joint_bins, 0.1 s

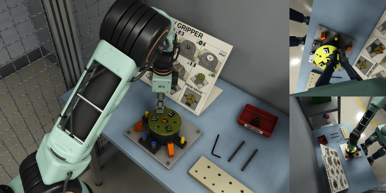R joints 19 33 35 109 -26 46 -97, 486 71 106, 0 0 -100, 80 61 0, 8. Torso joints 405. Base. Camera -28 -317 867, 50 45 -74, 67 -74 1

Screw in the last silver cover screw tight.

120 126 118 128 136 126 164 14 128 128 128 128
